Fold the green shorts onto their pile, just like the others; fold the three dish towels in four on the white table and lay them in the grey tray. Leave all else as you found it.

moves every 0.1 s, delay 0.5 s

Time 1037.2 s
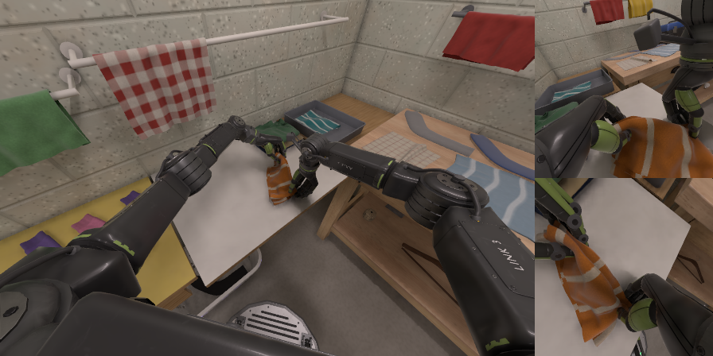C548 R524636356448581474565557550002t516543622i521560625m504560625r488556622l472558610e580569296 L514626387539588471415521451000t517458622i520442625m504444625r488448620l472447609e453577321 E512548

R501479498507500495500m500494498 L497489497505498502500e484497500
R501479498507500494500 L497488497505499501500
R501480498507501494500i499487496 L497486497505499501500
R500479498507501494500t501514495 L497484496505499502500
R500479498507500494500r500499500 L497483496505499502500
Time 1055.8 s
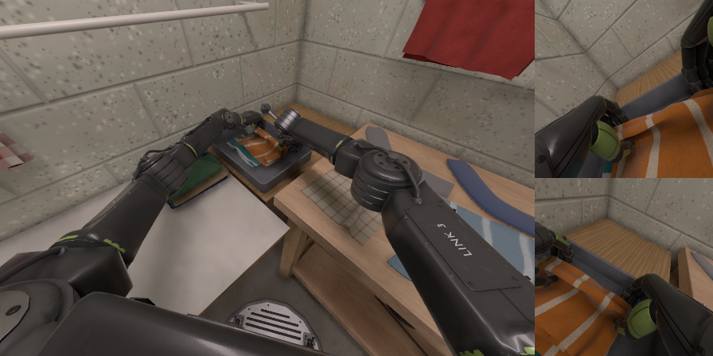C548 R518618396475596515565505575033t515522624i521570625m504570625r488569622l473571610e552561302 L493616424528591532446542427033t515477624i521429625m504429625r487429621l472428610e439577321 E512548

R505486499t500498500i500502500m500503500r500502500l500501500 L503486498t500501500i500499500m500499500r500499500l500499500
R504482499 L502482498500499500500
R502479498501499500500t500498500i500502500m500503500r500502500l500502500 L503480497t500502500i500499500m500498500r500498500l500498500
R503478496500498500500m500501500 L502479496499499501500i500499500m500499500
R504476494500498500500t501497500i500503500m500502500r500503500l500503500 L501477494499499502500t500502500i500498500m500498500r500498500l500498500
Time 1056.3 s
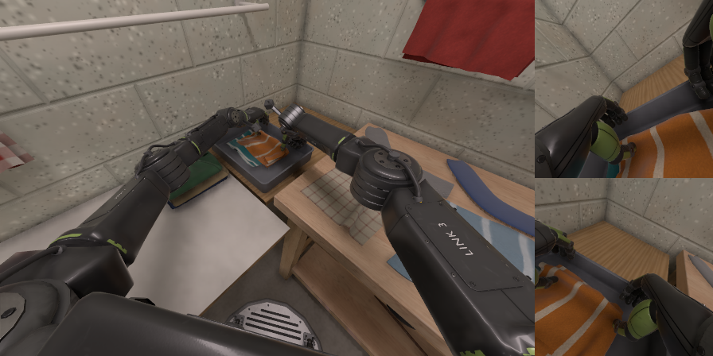C548 R521615398475596515565505576036t515521624i521572625m504572625r487573622l473575610e551560302 L496613427526589537450545426042t515482624i521425625m504425625r487424621l472422609e441575322 E512548

R504475489500497501500 L499476490498499502500m500499500
R505473483500497500500t500495500i500504500m500504500r500504500l500504500 L497474486497499501500t500502500i500498500m500498500r500498500l500498500
R505471478500496500500 L495473481496499502500
R505471477500496500500 L494473479497499502500
R504480484 L496482486498499502500
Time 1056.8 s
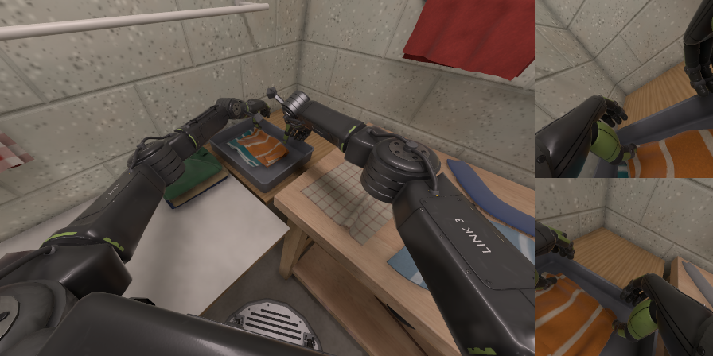C548 R523605398475596515564505576041t514519624i521575625m504575625r487575622l473577610e555555302 L497604426524590537451544425046t515483624i521423625m504423625r487422621l472420610e439571323 E512548

L499493494
R500499499499499501500
hold
hold
hold
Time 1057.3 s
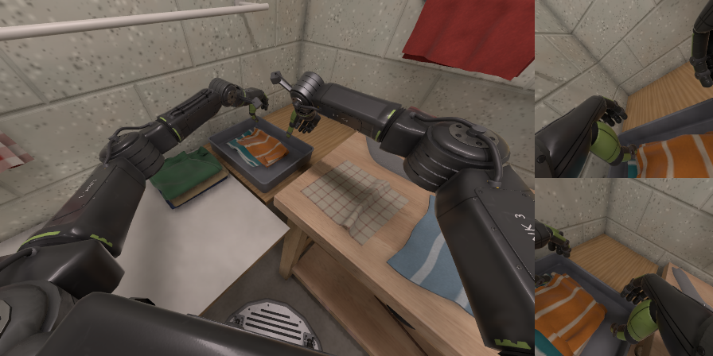C548 R525591389474595515560504580050t515514624i521579625m504579625r487580622l473581610e570546301 L494591419520592533451539422050t515485624i521421625m504421625r487420621l472418610e429565322 E512548

hold
R501499498
L501498498
hold
hold
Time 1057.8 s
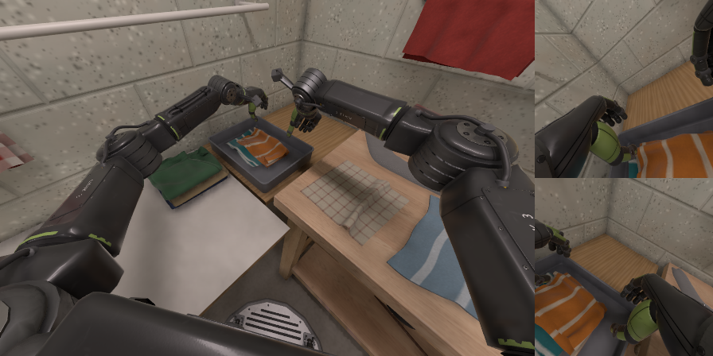C548 R525590388473595513559505581050t515514624i521579625m504579625r487580622l473581610e571545300 L494591418520593532451538421050t515485624i521421625m504421625r487420621l472418610e429564322 E512548

hold
R505496492502497498500 L501495489500499500500e492497498
R510492486503495495500t500501500 L500492480500498500500
R514489482504493494500 L500490473500497500500
R515488480504492494500m500499500 L500489470499497500500m500501500r500501500l500501500
R516489478504492493500 L500488468499496500500
R517488477505491492500t500501500m500500501r500499500 L500487467499496500500t500499500
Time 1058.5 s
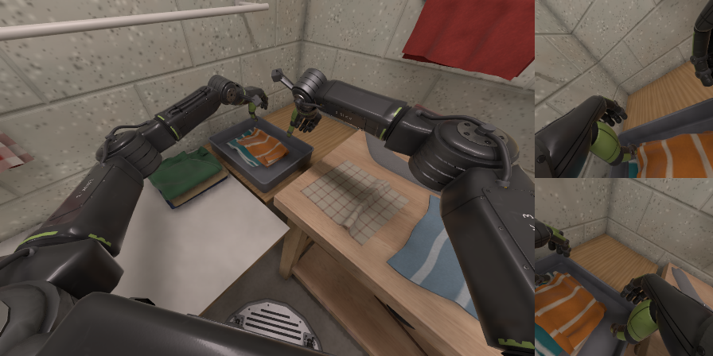C548 R525590388473595513558505581050t515514624i521579625m504579625r487580622l473581610e571545300 L494590418520593532451538421050t515485624i521421625m504421625r487420621l472418610e429564322 E512548

R517487476505490492500i500499500m500499500 L500487465499496501500
R518487475505490492500t500501500l500499500 L500487464499496501500i500501500
R518487475505490492500 L500486463499496500500e486492494
R518487474505490492500t500501500 L500487463499496500500t500499500r500501500l500501500e489493495
R518487475505490492500 L500487465499496501500m500501500e492495496
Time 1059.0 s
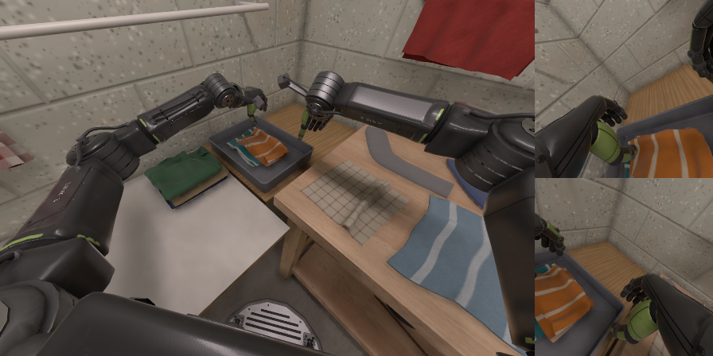C548 R533585379483597518547492588049t515515624i521579625m504579625r487580622l473581610e585541296 L494585403518593533456537418049t515485624i521421625m504421625r487421621l472419610e418563319 E512548

R517488477505490492500e524498480 L500487466498497501500e495494496
R516490478504491493500 L500487468499497501500e495493498
R515490479504492493500r500499500 L500489470499497500500t500499500
R513489482503493494500i500499500 L500490474499497500500i500501500
R511491485503494495500 L500491478499498500500
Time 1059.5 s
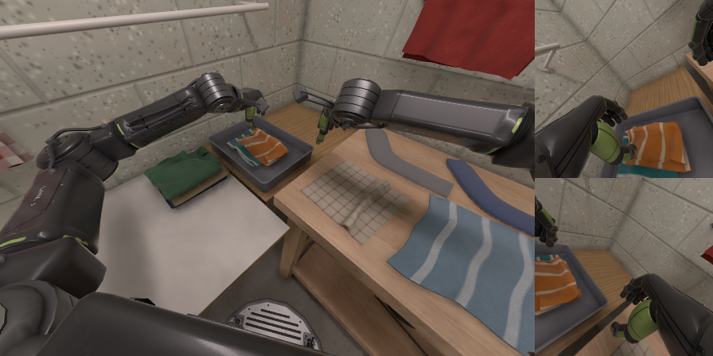C548 R541579367493596525529478593047t515516624i521578625m504578625r487579622l473580610e600536287 L493579386515593533462537415048t515485624i521422625m504422625r487421621l472419610e409560315 E512548

R506495490 L500495486499499501500
R502498496500499499500
L500499499
L499499500500500500500
hold
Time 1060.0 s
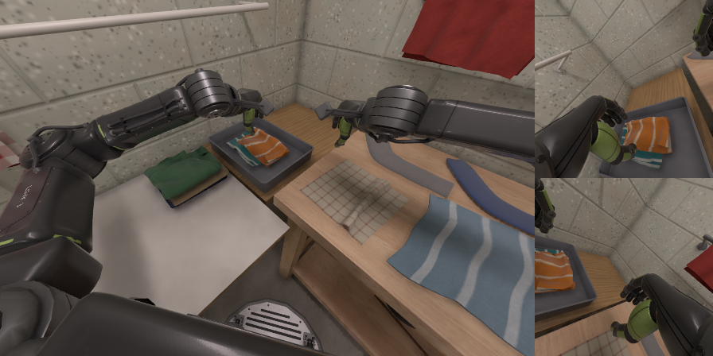C548 R550572356502594533509467594047t515516624i521578625m504578625r487578622l473580610e612534276 L493572369513594533467535412046t515483624i521422625m504422625r487422621l472420610e406557314 E512548

hold
hold
hold
hold
B498500504
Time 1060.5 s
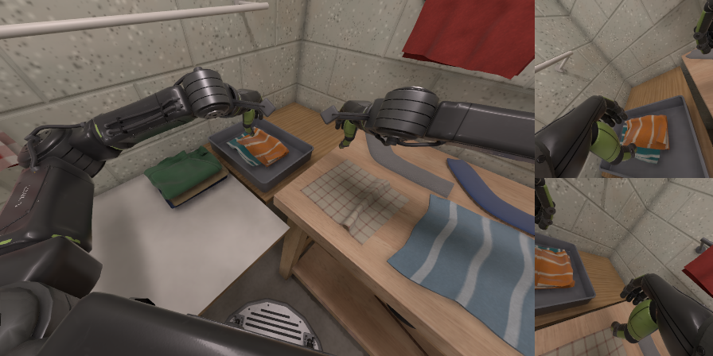C548 R551572355503594534507466594046t515516624i521577625m504578625r487578622l473580610e614534273 L492572367512594532468534412046t515483624i521423625m504422625r487422621l472420610e406557314 E512548

B491501515
B482503531
L498497496 B473504546
B466504558
B461504566
B459504569
B460504569
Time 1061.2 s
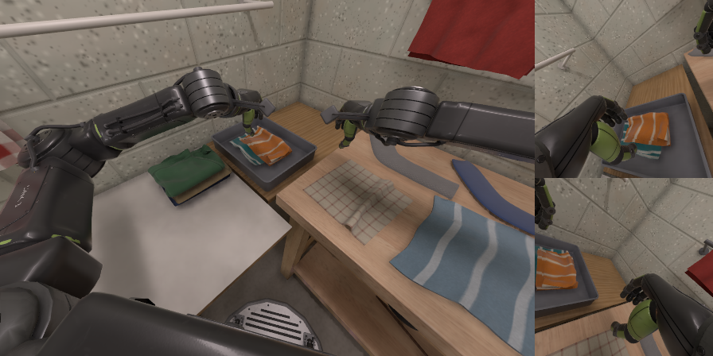C548 R551572354502594534507466594046t515516624i521577625m504578625r487578622l473580610e614534272 L492572366511594532468534412046t515483624i521423625m504422625r487422621l472420610e407557314 E512548

B462504565
B467503557
B475503544
B483502529
B492501513
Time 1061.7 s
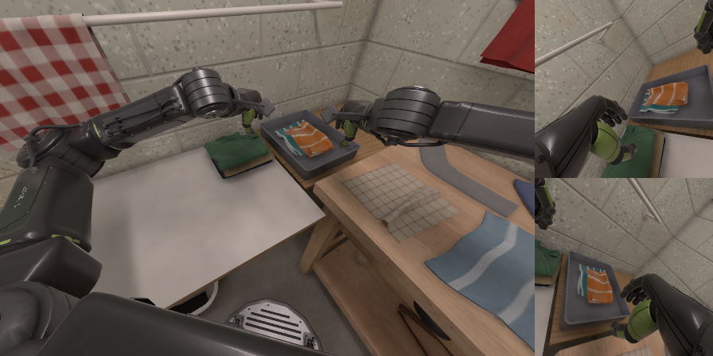C548 R551572354503594534507466594046t515516624i521577625m504578625r487578622l473580610e616534273 L492571367512594532468534412046t515483624i521423625m504422625r487422621l472420610e410557318 E512548

B497503509
B495507519
B489511535
B483515549
B479519559
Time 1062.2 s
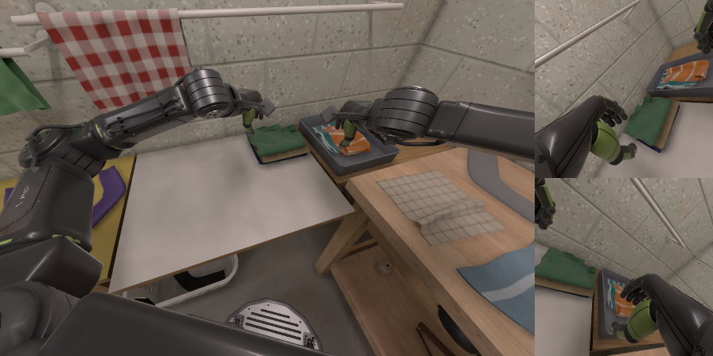C547 R552572355503594534507466594046t515516624i521577625m504578625r487578622l473580610e615534275 L493572368512594532468535412046t515483624i521423625m504422625r487422621l472420610e408557316 E512548

B476522567
B475523571
B475523572
B476521569
B478519563
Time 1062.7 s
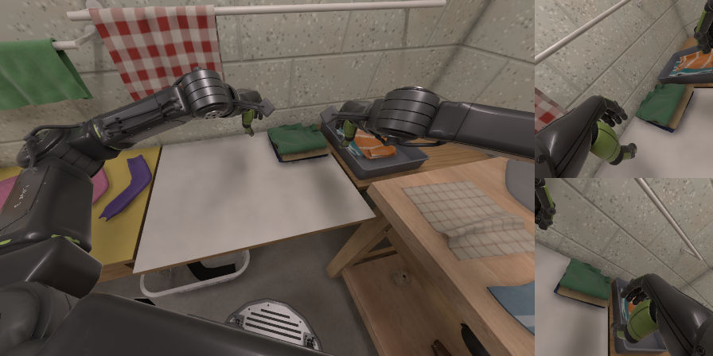C548 R551572354502594534507466594046t515516624i521577625m504578625r487578622l473580610e615534271 L492572366512594532468534412046t515483624i521423625m504422625r487422621l472420610e409557316 E512548

B482517553
B486513540
B491508526
L503500500
hold
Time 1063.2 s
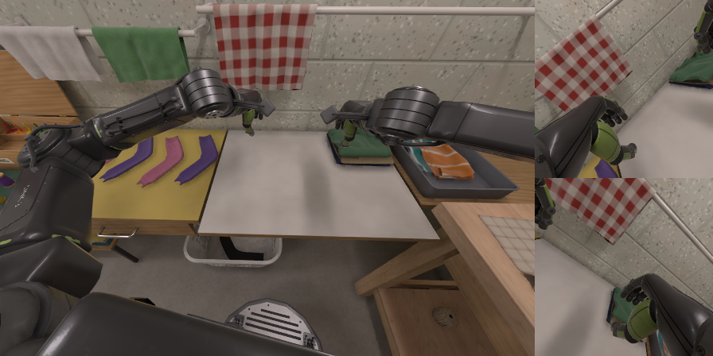C548 R552572354503594534507466594046t515516624i521577625m504578625r487578622l473580610e617534271 L493572367512594532468534412046t515483624i521423625m504422625r487422621l472420610e410557317 E512548

hold
hold
hold
hold
hold
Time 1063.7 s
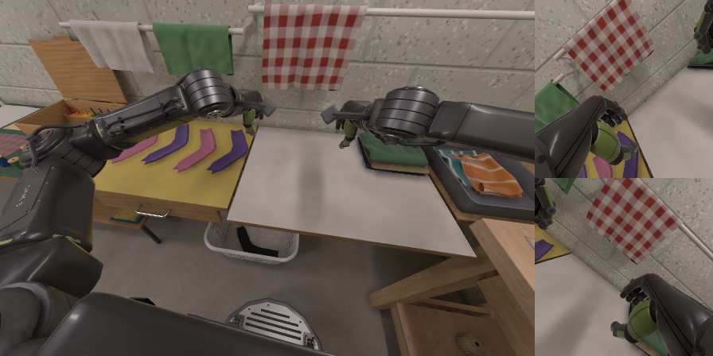C548 R552572355503594534507466594046t515516624i521577625m504578625r487578622l473580610e615534274 L493572367512594532468534412046t515483624i521423625m504422625r487422621l472420610e408557315 E512548

hold
hold
R500497499 L500497499
R500491498e500492500 L500491498e500492500
R500482498e500483500 L500482498e500483500
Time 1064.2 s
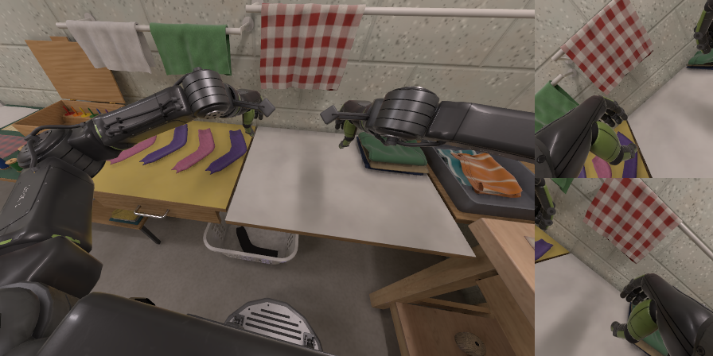C548 R551572354503594534507466594046t515516624i521577625m504578625r487578622l473580610e614534274 L492572367512594532468534412046t515483624i521423625m504422625r487422621l472420610e406557314 E512548

R500475499e500478500 L500475499e501478500
R500472499e499477500 L500472499e501477501
R500476499e499480501 L500476499e501480501
R500479499e500480501 L500479499e501480500
R500478499e500478501 L500478499e500478500
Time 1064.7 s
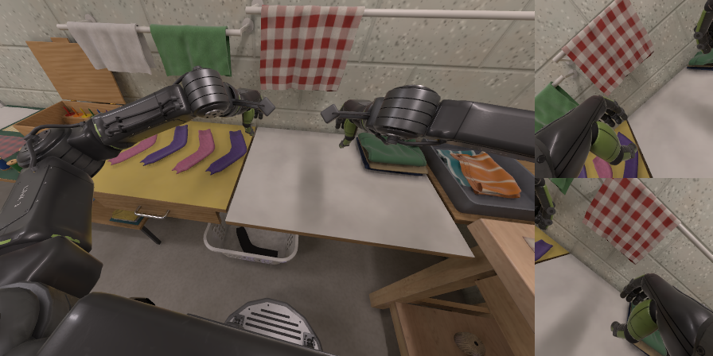C548 R551571354503594534507466594046t515516624i521577625m504578625r487578622l473580610e614535273 L492571367512594532468534412046t515483624i521423625m504422625r487422621l472420610e406558314 E512548

R500479499e500478501 L500478499e500478500
R500485498e500483501 L500485498e499483499
L500494498
R500498499
R500499499 L500499499
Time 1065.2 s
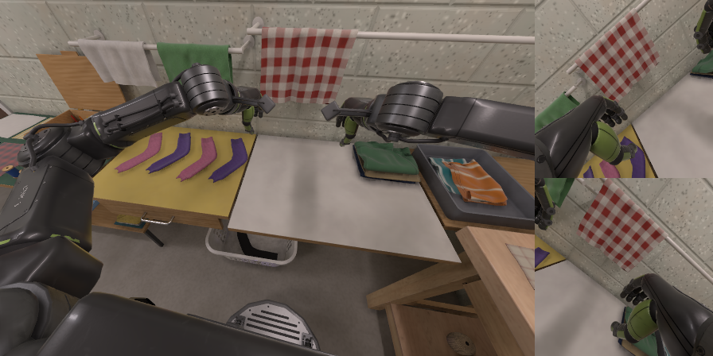C548 R551570354503594534507466594046t515516624i521577625m504578625r487578622l473580610e614535273 L492570367512594532468534412046t515483624i521423625m504422625r487422621l472420610e406557314 E512548

hold
hold
E497498
E482489
E462475
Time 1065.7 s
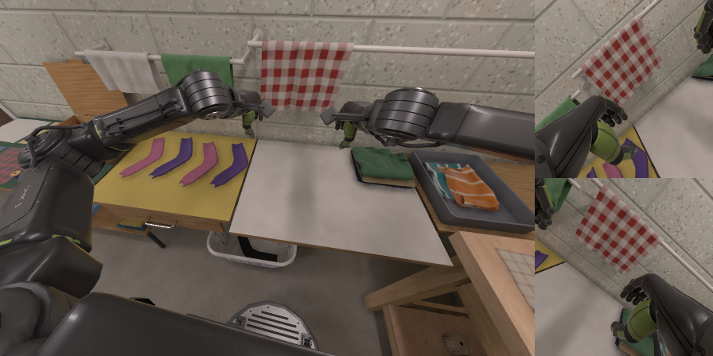C548 R551572354503594534507466594046t515516624i521577625m504578625r487578622l473580610e614534273 L492572367512594532468534412046t515483624i521423625m504422625r487422621l472420610e406557314 E512548

E450467
E457471
hold
hold
hold
hold
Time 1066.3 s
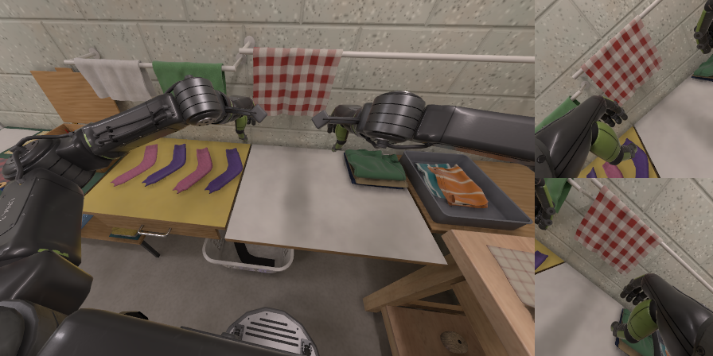C546 R547572356501594534503466594046t515516624i521577625m504578625r487578622l473580610e612534277 L487572366511594533471534411046t515483624i521423625m504422625r487422621l472420610e403557310 E510547

hold
hold
R499488502 L501488501
R498477506501500500500 L501477504501499500500
R498470509502499500500 L501470507502499500500
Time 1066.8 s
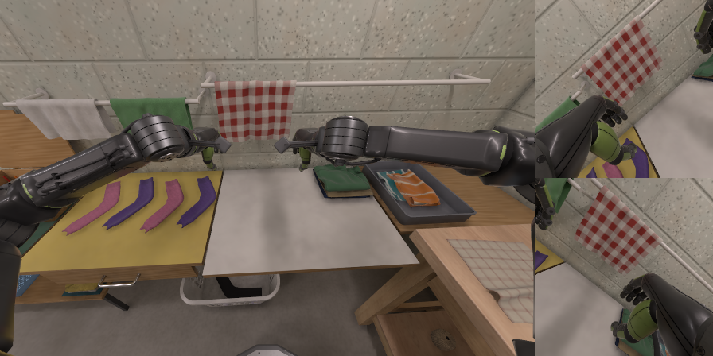C540 R524575361495594534487466593046t515516624i521577625m504578625r487578622l473580610e602537295 L464575360505594534487534407046t515483624i521423625m504422625r487422621l472420610e391560290 E500540

R499469510502499500500 L500468509
R498467513502499501500 L500467511502499500500
R497465515502499501500 L500465513
R497465518503499500500 L501465515503499499500e511484508
R498465520503499500500 L501465517503499499500e511482507
R498466521503499501500 L501466519503499500500
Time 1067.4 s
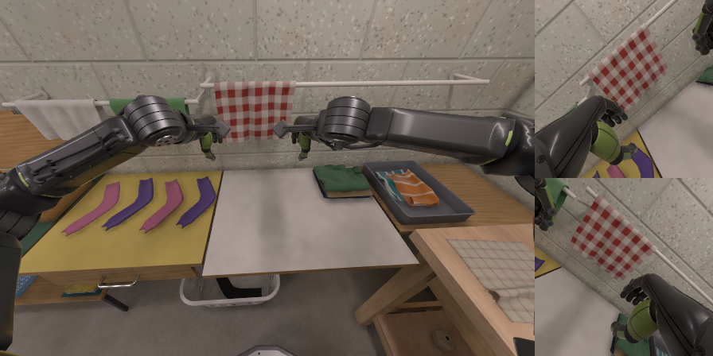C540 R523565364495593535486464592046t515516624i521577625m504578625r487578622l473580610e601534295 L464565363504593535488536407046t515483624i521423625m504422625r487422621l472420610e393556292 E500540

R498467522503499501500 L500467520503499500500
R498467524504499501500 L500467522504499500500
R498468526504498501500 L500468523504499499500
R498469528505498501500 L500468526505499499500
R498470529505498501500 L499470528505499500500
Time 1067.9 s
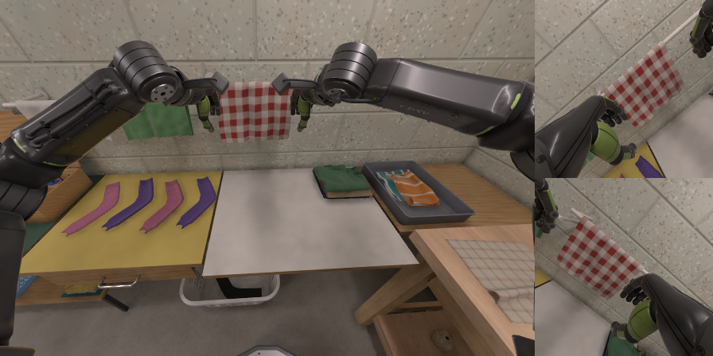C540 R522548374494592539484461591046t515516624i521577625m504578625r487578622l473580610e596527296 L464548372505592539490539409046t515483624i521423625m504422625r487422621l472420610e398548296 E500540

R498476530504498501500 L499475529505499500500
R498483530503499501500 L500483529
R497492530 L501493528502499500500
R497500529502500500500 L501500527
R497506526 L501505526
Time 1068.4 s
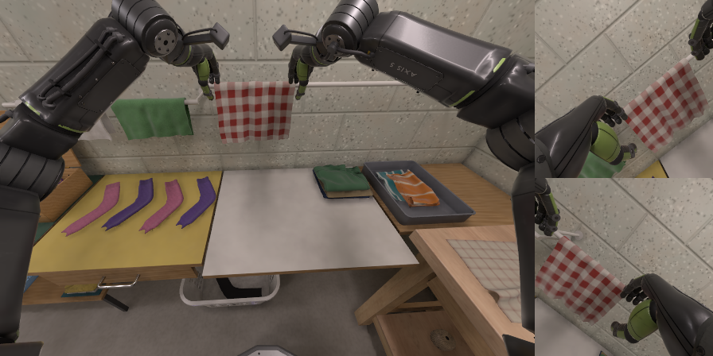C540 R521531389491589544482455587046t515516624i521577625m504578625r487578622l473580610e587523299 L464531386505589545492545411046t515483624i521423625m504422625r487422621l472420610e407540301 E500540

R498507522 L501507522
R499504512 L501505512
R500500502
R500498497
hold
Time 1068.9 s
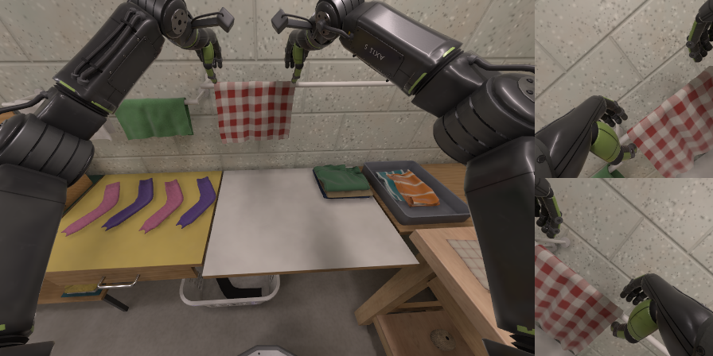C540 R519526406490588547481452586046t515516624i521577625m504578625r487578622l473580610e572523304 L464526402504588548493548412046t515483624i521423625m504422625r487422621l472420610e419535305 E500540

hold
hold
R500501499 L501500500
R500501498 L501500500
hold
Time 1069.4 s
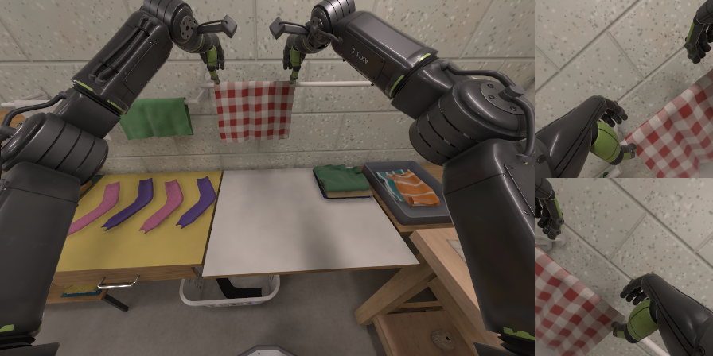C540 R519528411490587547481451585046t515516624i521577625m504578625r487578622l473580610e565525306 L464527407504587548493548413046t515483624i521423625m504422625r487422621l472420610e424536306 E500540

hold
hold
R500499500 L500500498
R499499502499500500500 L501501499
R498499504 L501502500
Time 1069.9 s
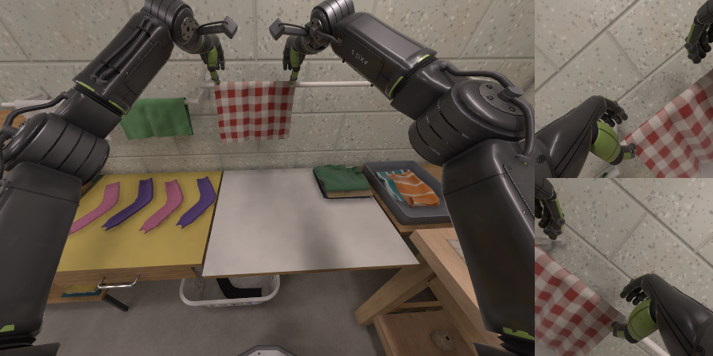C540 R518528411490587548481451585046t515516624i521577625m504578625r487578622l473580610e565525306 L464528407504588548493548413046t515483624i521423625m504422625r487422621l472420610e424536307 E500540

R499500504499500500500 L501502500
R500501503499500500500 L502502500
R500500503499500500500 L502502500
R500500503499500499500 L502502500
R499501502 L501503500
R499502501 L501503500
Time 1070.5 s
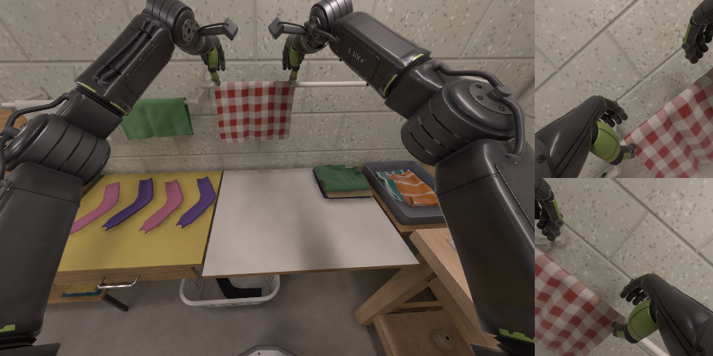C540 R518528412490588547481452586046t515516624i521577625m504578625r487578622l473580610e561525306 L464529407504587548493548413046t515483624i521423625m504422625r487422621l472420610e424536307 E500540

R500503500500501500500 L501503501
R501504500 L502504501e502500500
R501505499 L502504501500501500500
R501505499 L500503500
R501504498 L501503501
